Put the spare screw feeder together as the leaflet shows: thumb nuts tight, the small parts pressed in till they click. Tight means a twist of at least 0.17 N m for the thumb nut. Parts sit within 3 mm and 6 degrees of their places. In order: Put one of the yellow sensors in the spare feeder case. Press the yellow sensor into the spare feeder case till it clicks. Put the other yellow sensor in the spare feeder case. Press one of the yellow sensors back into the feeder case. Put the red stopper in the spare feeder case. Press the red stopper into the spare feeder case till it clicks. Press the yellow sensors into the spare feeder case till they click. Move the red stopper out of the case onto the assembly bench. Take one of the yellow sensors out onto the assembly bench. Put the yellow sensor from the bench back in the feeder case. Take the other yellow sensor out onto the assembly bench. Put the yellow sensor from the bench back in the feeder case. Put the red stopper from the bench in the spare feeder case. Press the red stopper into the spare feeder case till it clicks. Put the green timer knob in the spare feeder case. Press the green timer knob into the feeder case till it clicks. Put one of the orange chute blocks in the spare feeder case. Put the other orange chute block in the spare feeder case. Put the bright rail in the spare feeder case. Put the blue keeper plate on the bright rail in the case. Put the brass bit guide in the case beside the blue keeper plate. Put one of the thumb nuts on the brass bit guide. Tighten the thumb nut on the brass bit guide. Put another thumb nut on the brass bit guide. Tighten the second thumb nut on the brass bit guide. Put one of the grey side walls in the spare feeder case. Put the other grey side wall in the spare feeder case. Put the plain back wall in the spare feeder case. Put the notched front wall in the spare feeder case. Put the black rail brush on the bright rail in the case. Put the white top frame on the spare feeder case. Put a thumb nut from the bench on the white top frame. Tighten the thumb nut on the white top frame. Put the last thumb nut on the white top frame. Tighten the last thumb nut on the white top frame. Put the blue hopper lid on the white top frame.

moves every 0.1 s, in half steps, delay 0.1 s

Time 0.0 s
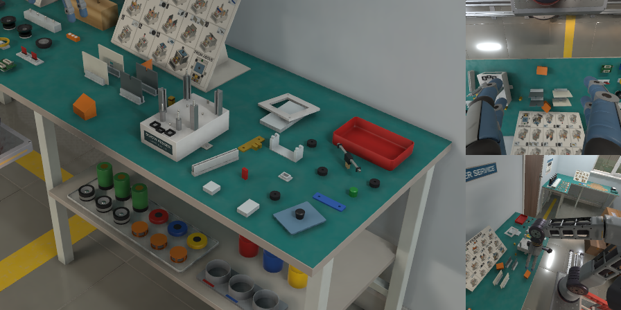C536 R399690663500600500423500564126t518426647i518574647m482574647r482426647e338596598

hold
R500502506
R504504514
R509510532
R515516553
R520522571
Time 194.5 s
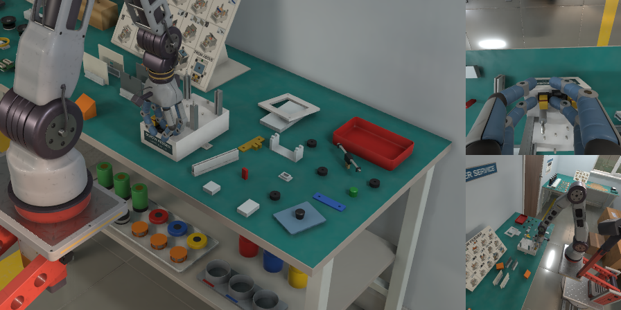C536 R465752622501600501424500565019t518482647i518517647m482517646r482481647e439604590

R500486500
R500488500m500501501
Rm500499500
hold
hold
hold
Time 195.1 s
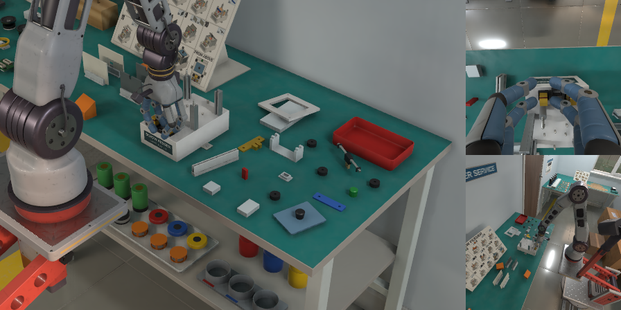C536 R465750622501600501424500565019t518482647i518517647m482518647r482482647e437603588

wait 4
R500496500
R500492500
R500484500
R500478500
R496476502
R491480508
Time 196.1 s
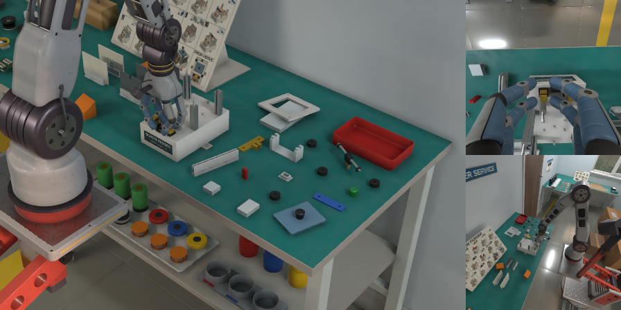C536 R465746622501600501424500565019t518482647i518517647m482518647r482482647e435602585

R482488514497500500500
R476496518
R473500521
R473500521
R474500523499500501500
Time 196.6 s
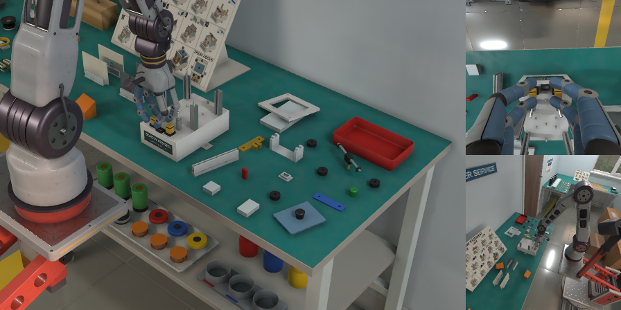C536 R459745627501600500424501565019t518482647i518518647m482518647r482482647e431601586

R476500521
R481506518
R488510511
R495512506
R499510501
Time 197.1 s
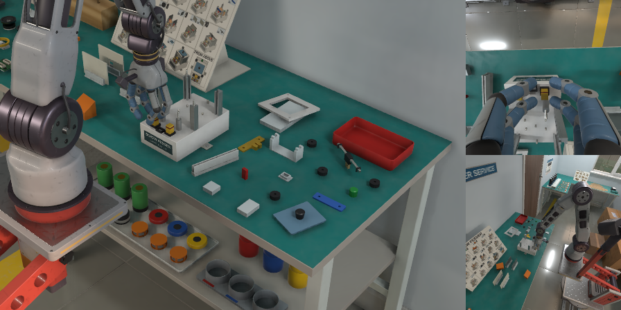C536 R455746631501600499424501565019t518482647i518518647m482518647r482482647e431602589

hold
hold
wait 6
R500502500
R500504500
R499506501
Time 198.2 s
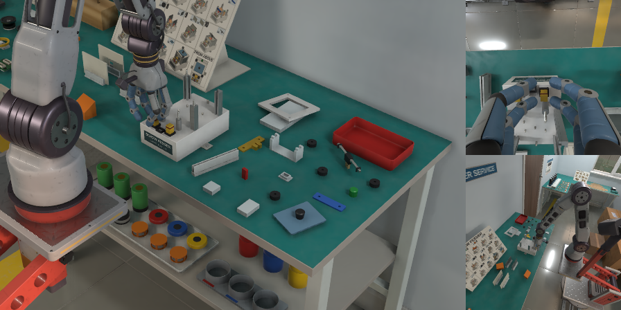C536 R455747631501600499424501565019t518482647i518518647m482518647r482482647e431603590

R499508501
R497512500501500501500
R499514499
R499512499
R499512501
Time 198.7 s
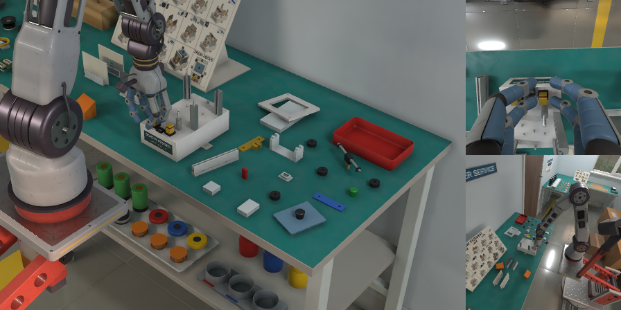C536 R455750631500600500424500565019t518482647i518518647m482518647r482482647e433604592

R499510501
hold
R500502500
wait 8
Rt500501500i500499500m500499500
R503500500t500506498i500492497m500491497r500508497
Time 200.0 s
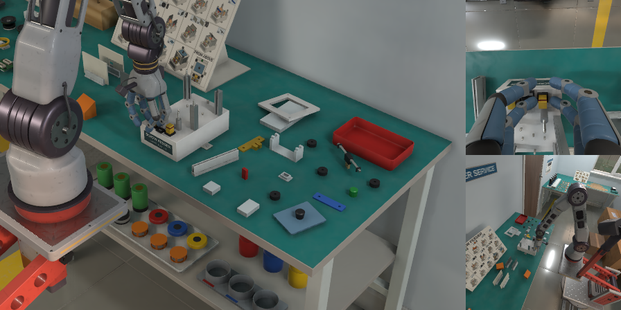C536 R455752631500600500424500565019t518483647i518517647m482518647r482482647e433605594

R503502500t500502500i500498500m500498500r500501500
R501504499t500504500i500497500m500496500r500503500
Rt500503501i500498501m500502501r500497501
Rt500504500i500496500
Rt500507497i500489496m500488495r500511496
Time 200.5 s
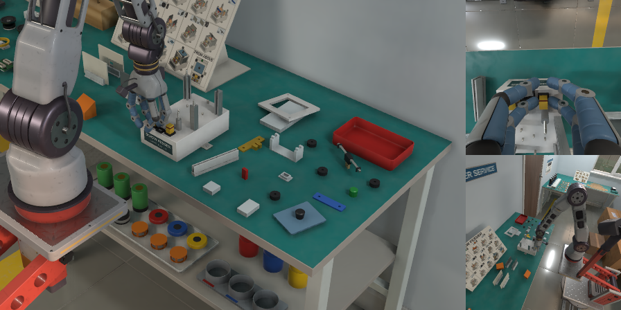C536 R455752631500600500424500565007t518489647i518512646m482515647r482483646e434605594

Rt500518490i500474486m500470485r500530486
Rt500526483i500464474m500459473r500540474
Rt500522486i500470479m500462475r500537477
Rt500520488i500472482m500463477r500535479
Rt500519489i500473483m500464478
Rr500534480
Rm500465478
Ri500474483r500533480
Rt500518490i500475484m500466479r500533481
Rm500466480r500532481
hold
R501498501t500517490i500476485m500467480r500531482
Rm500468481r500531483
Rt500517491i500477486r500530483
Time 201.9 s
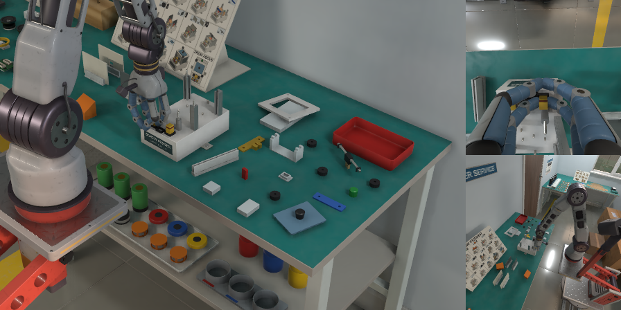C536 R455752631500600500424500565000t518494644i518504643m482511646r482488645e434605594

R500500500t500516491m500468482
hold
Ri500478486m500469482r500530484
hold
Rr500529484
Ri500478487
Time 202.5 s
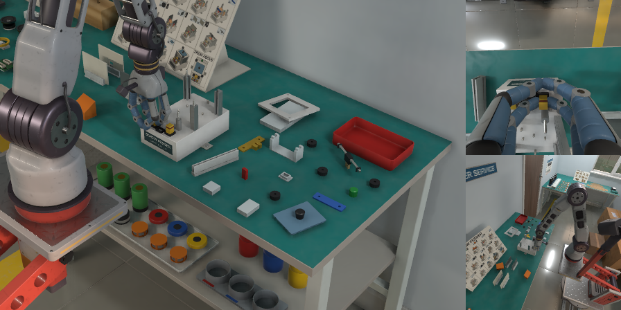C536 R455752631500600500424500565000t518494644i518504643m482511646r482488645e434605594

Rm500469483
hold
hold
R500498500m500470483
R500496500t500515492i500479487
Rr500529485
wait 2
Ri500479488m500471484r500528485
Ri500480488
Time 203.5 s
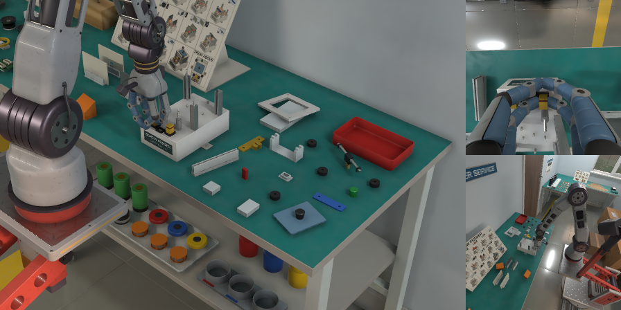C536 R455751631500600500424500565000t518494644i518504643m482511646r482488645e433604594

hold
Rt500514492
hold
hold
R501498499
R501496499
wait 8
R499496501
R497492500
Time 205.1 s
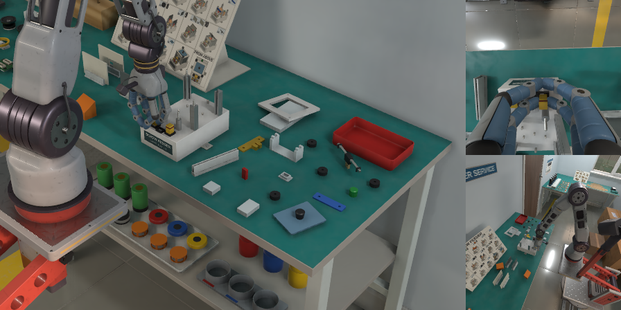C536 R455751631500600500424500565000t518494644i518504643m482511646r482488645e433604593

R497486500
R500482500
R500480500
R500480500
R500486500
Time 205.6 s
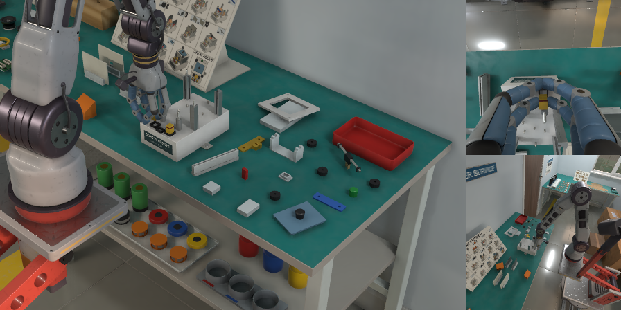C536 R455747631500600500424500565000t518494644i518504643m482511646r482488645e431602589

R501492501
hold
R500502500
R500510500
R500516500
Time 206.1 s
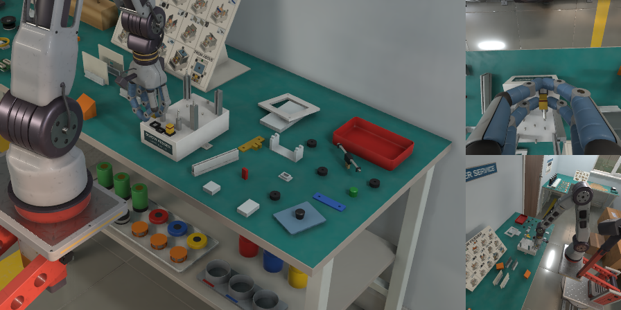C536 R455746631500600500424500565000t518494644i518504643m482511646r482488645e431602589

R500520500
R500518500
R500514500
R500510500
hold
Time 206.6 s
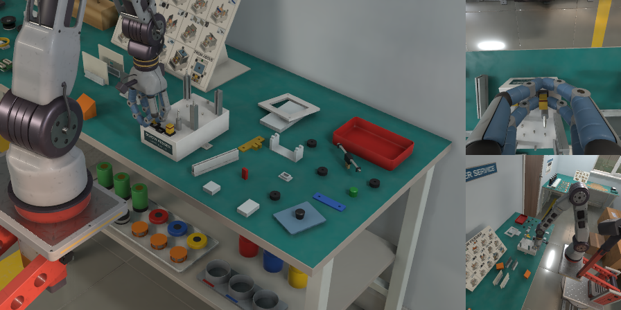C536 R455750631500600500424500565000t518494644i518504643m482511646r482488645e433604592

hold
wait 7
R500502500
R500504500
R499506501
hold
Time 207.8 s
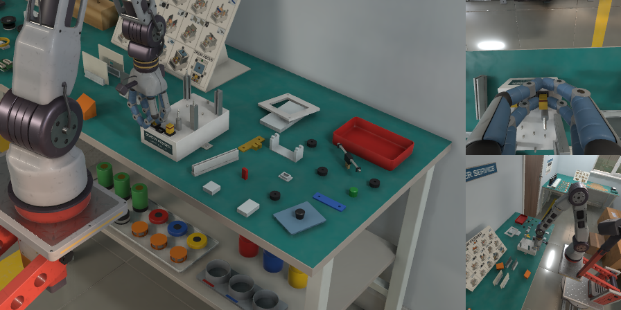C536 R455751631500600500424500565000t518494644i518504643m482511646r482488645e433604593

R500502500
R500502500
hold
hold
hold
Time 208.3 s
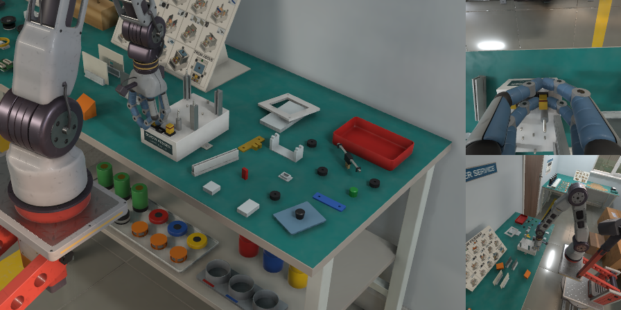C536 R455752631500600500424500565000t518494644i518504643m482511646r482487645e433605594

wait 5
R500502500
R501504499
R501506499
R500506500
R500508500
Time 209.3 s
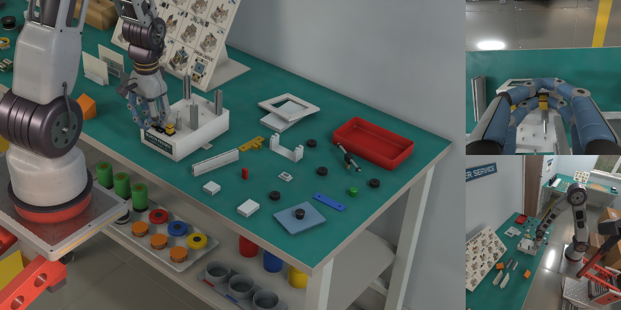C536 R455752631500600500424500565000t518494644i518504643m482511646r482488645e434605594

R500510500
R500510500
R500514500499500501500t500515492
R500516500i500479488m500471484
R500520500i500479487
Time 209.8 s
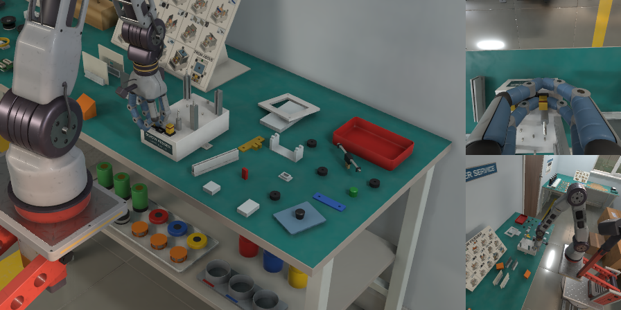C536 R455753631500600501424500565000t518494644i518504643m482511645r482487645e434605595

Rt500516491i500478486m500470483r500529484
Rm500469483r500530484
Rt500517490i500476485m500468482r500532483
Rt500518489i500475484m500467481r500533482
hold
hold
R500514500t500519489i500474483m500466480r500534481
R500512500
R500510500
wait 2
Rt500516491i500477486m500469483r500531484
Rt500505497i500490495m500483492r500518493
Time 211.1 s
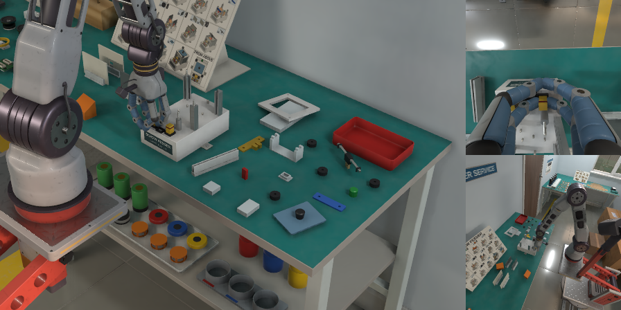C536 R455753631500600501424500565000t518494644i518504643m482511645r482487644e434605595

Rt500493502i500507502m500501500r500501501
Rt500488503i500513504m500507502r500495502
R500508500i500513503m500507502r500494502
Rt500494501m500507502r500494502
Rm500503501r500493503
Rm500501500r500493503
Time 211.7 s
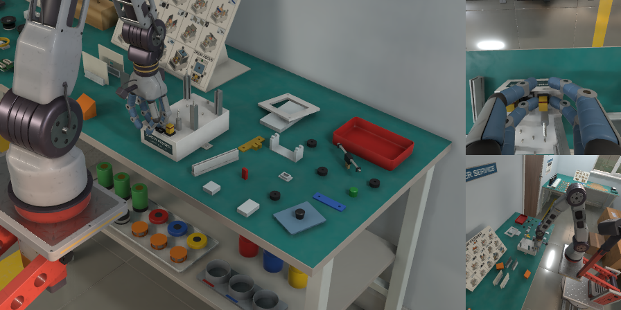C536 R455753631500600500424500565019t518482647i518517646m482519647r482486645e434605595

R500500500m500499499r500492503
R500494500r500491503
R501486499m500499500r500491504
R501478499
R500480500r500497501
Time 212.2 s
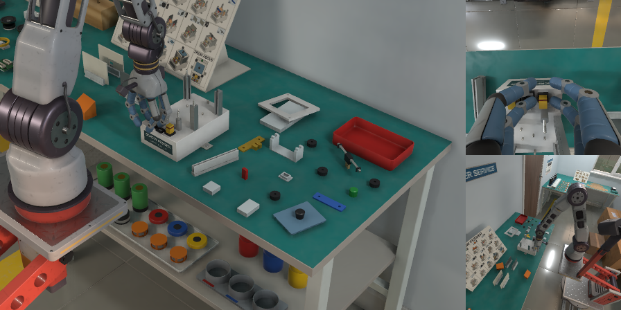C536 R455751631500600500424500565020t518482646i518518646m482518647r482477649e433604593

Rr500503499
R500498500r500505498
hold
hold
hold
hold
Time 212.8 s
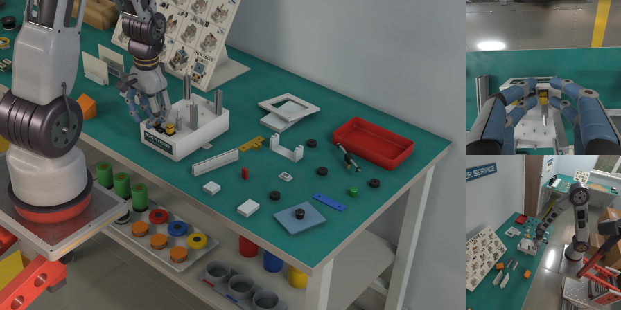C536 R455749631500600500424500565020t518482646i518518646m482518647r482482647e432603592

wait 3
R499490499
R500480497
R505468491
R515468484t500499500i500501500m500501500r500499500
R532476470499502501500
R551490457497504503500t500498500i500502500m500502500
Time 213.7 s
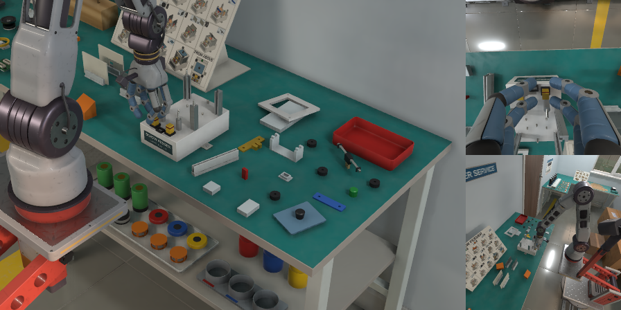C536 R457743628500600500424500565020t518482646i518518646m482518647r482481647e430601585

R563498447
R567500442496502502500t500498500i500502500m500502500r500499500
R568502445496502502500
R571502448496504502500r500498500
R574506453496504502500m500501500
